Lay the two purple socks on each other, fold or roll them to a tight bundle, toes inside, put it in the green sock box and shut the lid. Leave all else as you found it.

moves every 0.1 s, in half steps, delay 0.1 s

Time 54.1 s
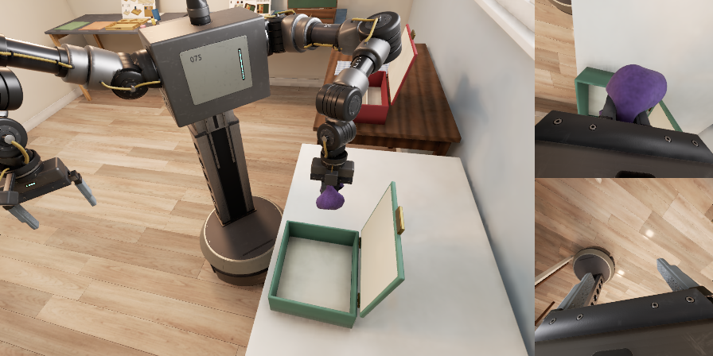C544 R377616350500600500413500451110e334530392 L534658386496599484597500476019e567568442

L458510390493500501500e414516440
L461512393493502501500
L463512401493502501500
L478508439494500500500
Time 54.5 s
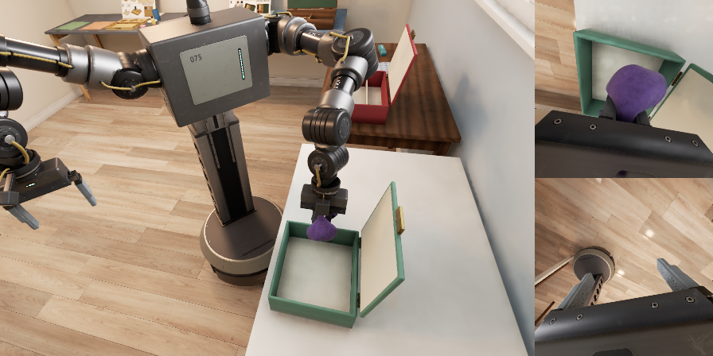C544 R377616350500600500413500451110e334530392 L523660359494598480597501475019e547572428

hold
L503500500497500500500
hold
hold
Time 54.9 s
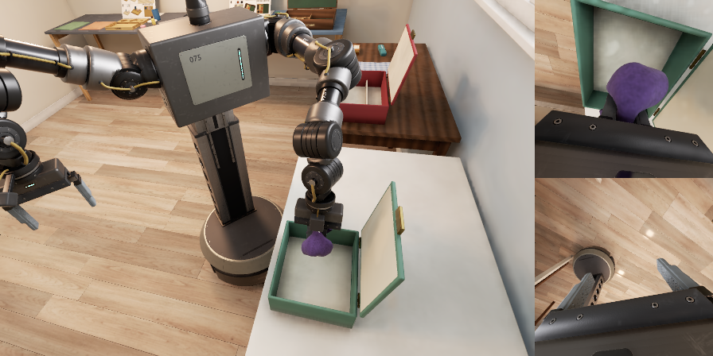C544 R377616350500600500413500451110e334530392 L520661351494597477597500475019e540575424

hold
hold
hold
hold
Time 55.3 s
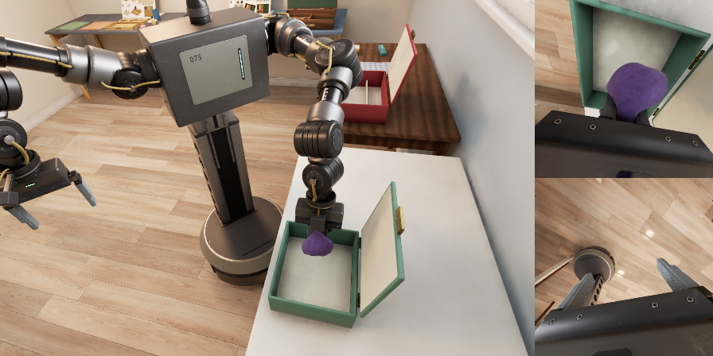C544 R377616350500600500413500451110e334530392 L520661351494597477597500475019e540575424

hold
hold
hold
hold
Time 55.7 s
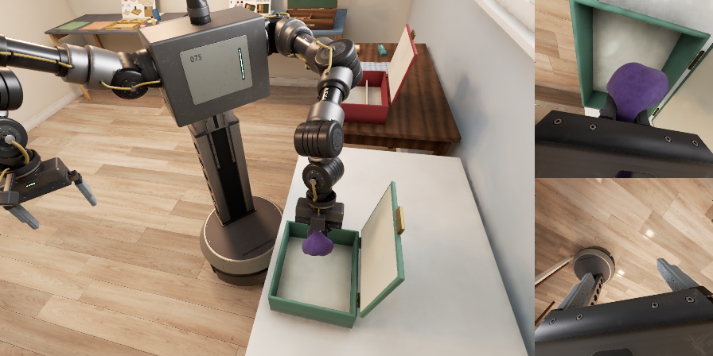C544 R377616350500600500413500451110e334530392 L521661351494597477597500475019e540575424

hold
L501504501500502500490
L503534500
L504568499
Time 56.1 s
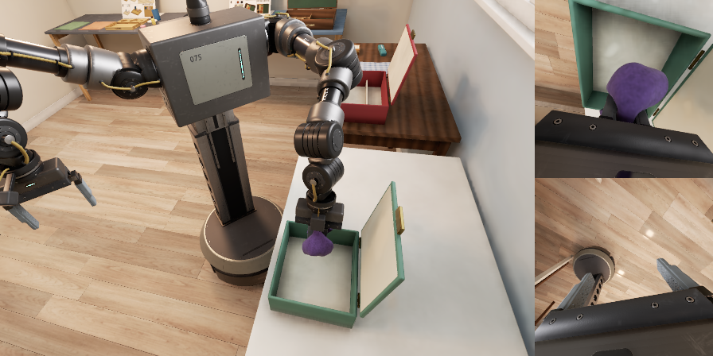C544 R377616350500600500413500451110e334530392 L521662351494597477597500474017e540575424

L504582499500500500491
L504582499499500501491
L501574499499500501492
L503566500
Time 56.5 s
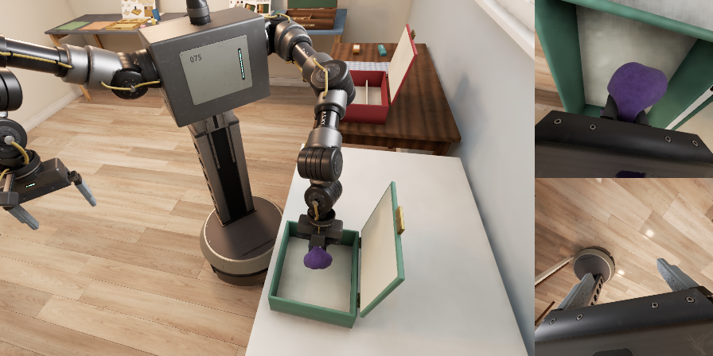C544 R377616350500600500413500451110e334530392 L522680351494597477597500475017e537587423

L503552500
L500544500500500500540
L499526501500500500540
L501506501500500500540
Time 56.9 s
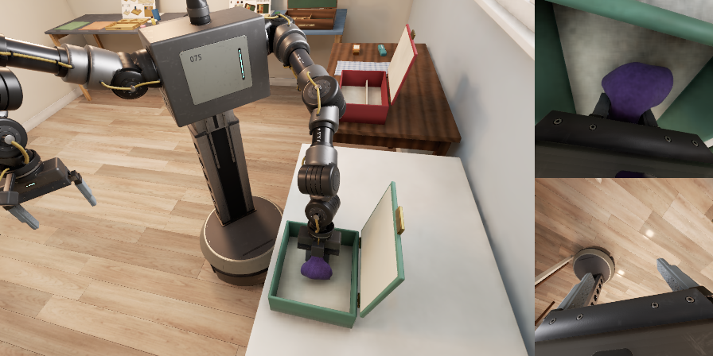C544 R377616350500600500413500451110e334530392 L522691351494597477597500475043e532597423

L501500501500500500540
L500500500500500500536
hold
hold
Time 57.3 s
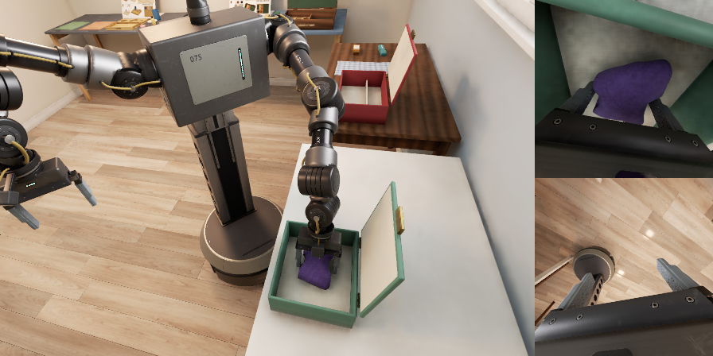C544 R377616350500600500413500451110e334530392 L522691351494597477597500475100e532598423

hold
L500490503
L502446506e532450503
L505400509e549416507
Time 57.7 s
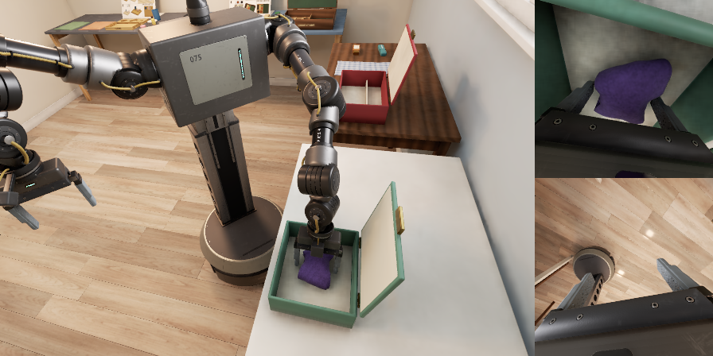C544 R377616350500600500413500451110e334530392 L521690351494597477597501475100e532597423

L510378518e557406513
L513378523e557406519
L518378529e554410527
L523384535500500500493e552414534
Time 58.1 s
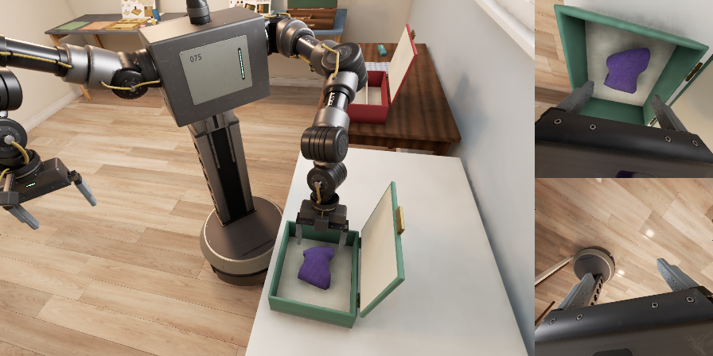C544 R377616350500600500413500451110e334530392 L524664355494597477597500475100e544578426

L532386542497500503500e564418548
L540390545493498504484
L549398550488498505500
L559404552487498506488
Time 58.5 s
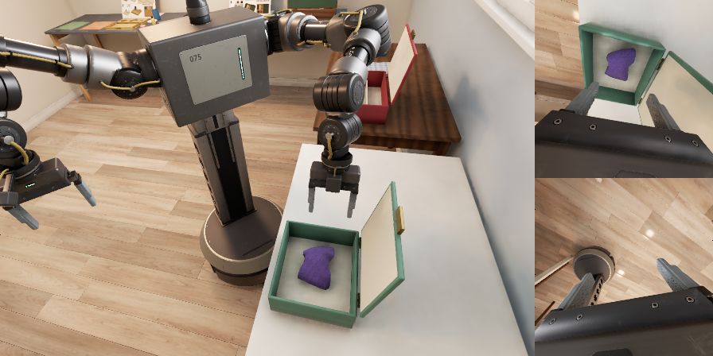C544 R377616350500600500413500451110e334530392 L531640364493596472597500476084e558561436

L572414551484498506500
L584424546484498506485e578470600
L595438538480498507500e572482602
L603452523478496509482
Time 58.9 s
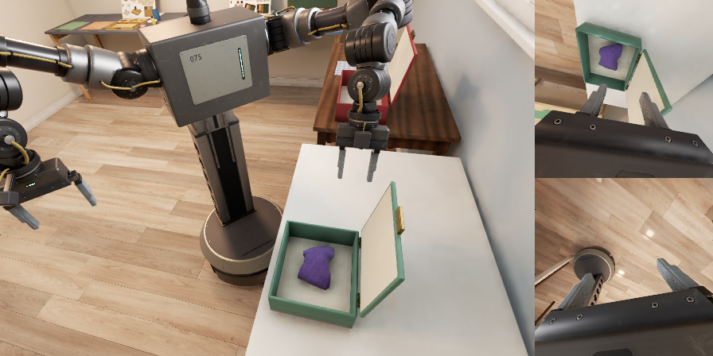C544 R377616350500600500413500451110e334530392 L547622374489591460597501477057e576552456

L596470490475496508500
L579484459475496508500
L546496465486498505500
L512498484
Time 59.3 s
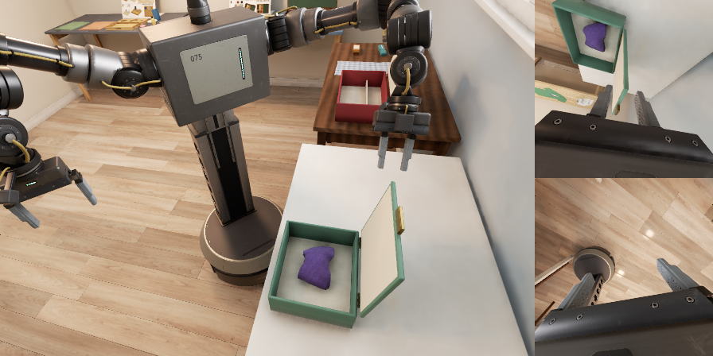C544 R377616351500600500413500451110e334530392 L565616372485583446598504479040e587556470

L497498497
hold
hold
hold
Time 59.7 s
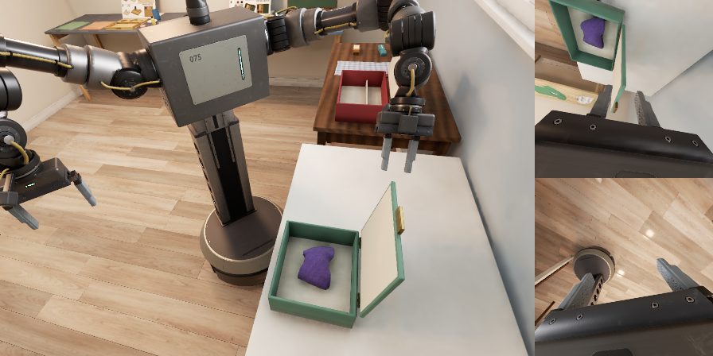C544 R377616350500600500413500451110e334530392 L567616370485582444598504479040e587556470

L494524484
L485542471499500499503
L473546470497504497500
L460538479496510493509
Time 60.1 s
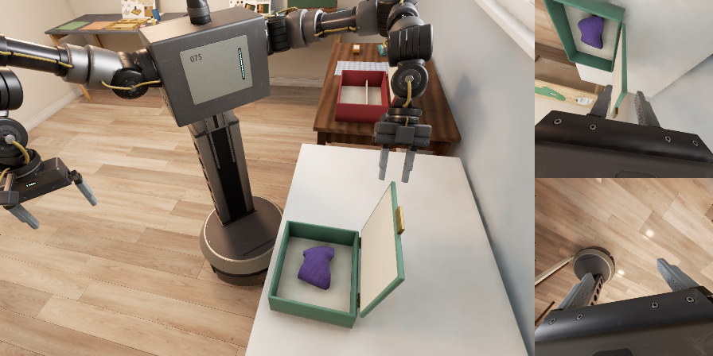C544 R377616350500600500413500451110e334530392 L565622366485581444598503479041e586559467

L434526497495518486500e488500481
L416514513494526481507
L407516519494530478500
L404528516496532477507
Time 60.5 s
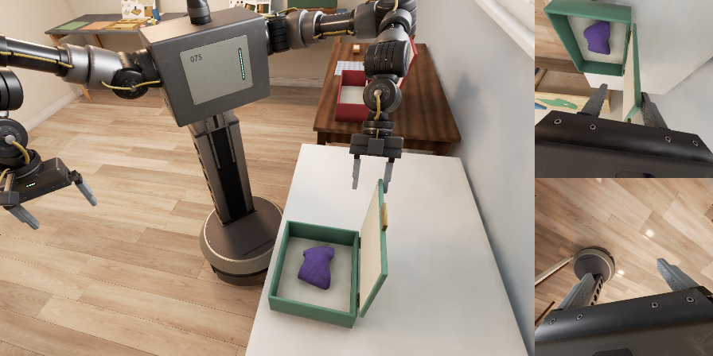C544 R377616350500600500413500451110e334530392 L550627366486581443593491464056e583560463

L409542512496536477500
L414550509493538474505e474508462
L420556507493540471500
L425562505492544470500
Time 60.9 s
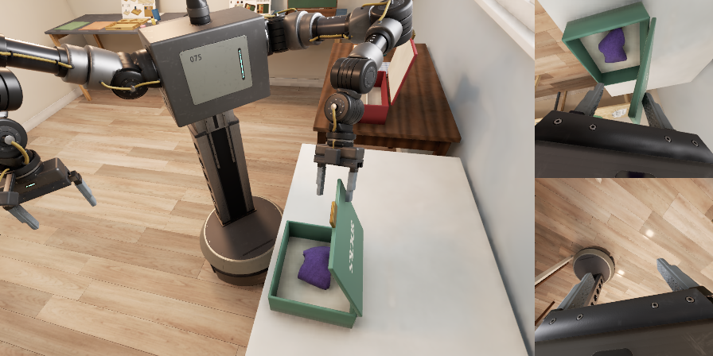C544 R377616350500600500413500451110e334530392 L530636369486581443576472442068e579562455

L430570503492550467500
L436574503491554463500
L445574504490556461500e462530457
L451576506491558460500e460530458
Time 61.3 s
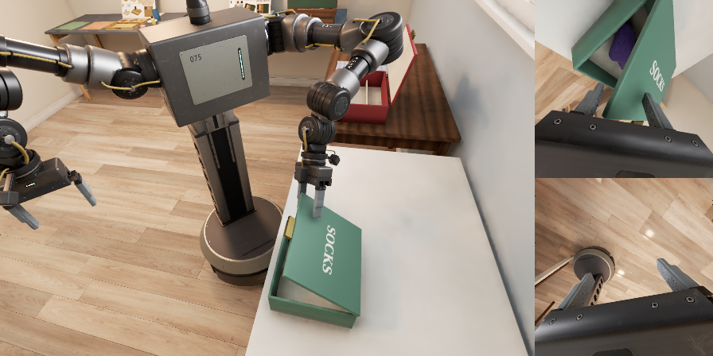C544 R377616350500600500413500451110e334530392 L515652370486581443539452421068e571568445

L463566503491554463500e468526470
L473556505491548465500
L484538509492538473500
L491520511494528481500
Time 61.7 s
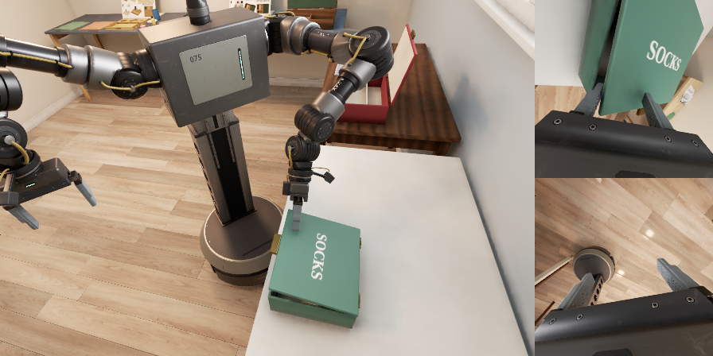C544 R377616350500600500413500451110e334530392 L508665370486581443496442418068e563574438

L497510511498514491500
L501506510
L502506509
L502508509501500499503
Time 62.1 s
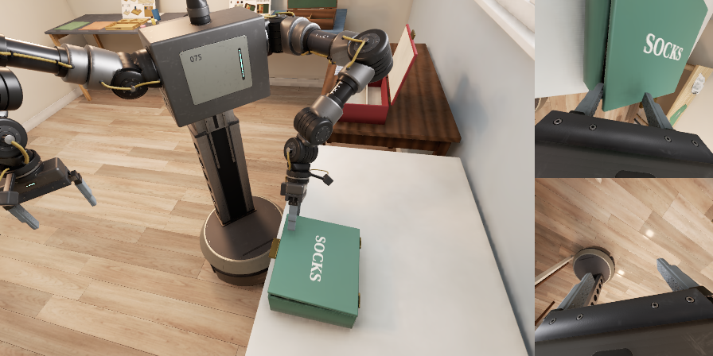C544 R377616350500600500413500451110e334530392 L507668372486581443480441422068e563575437

L504508510501500499503
L503510513
L503514513
L503514513
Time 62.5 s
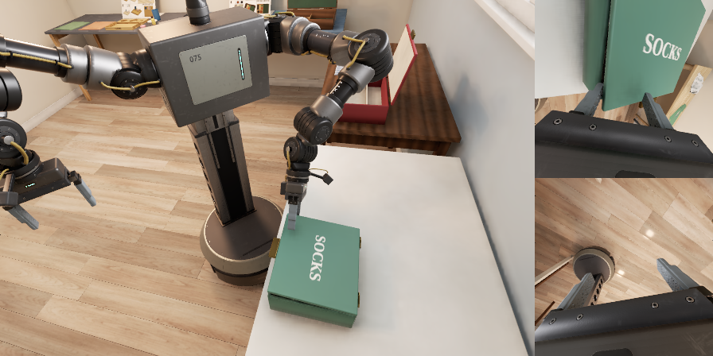C544 R377616350500600500413500451110e334530392 L507668373486580442480440423069e563576438

L503516513
L505514517
L509506532
L517490544506500500513
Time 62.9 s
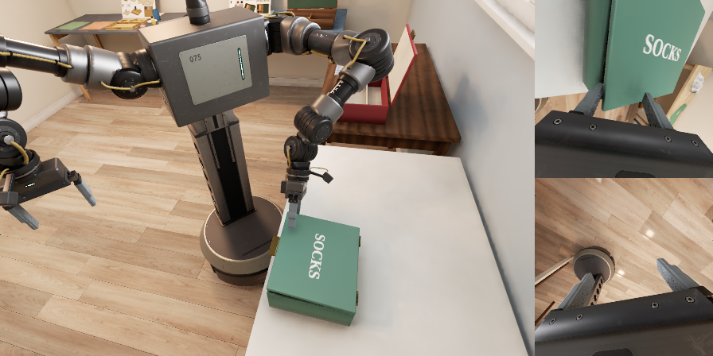C544 R377616350500600500413500451110e334530392 L507668375486580442480440422069e564576438

L527462540510500499500e519450521
L535432530516500497521e507414520
L538418522520498496500
L542410517522498494515
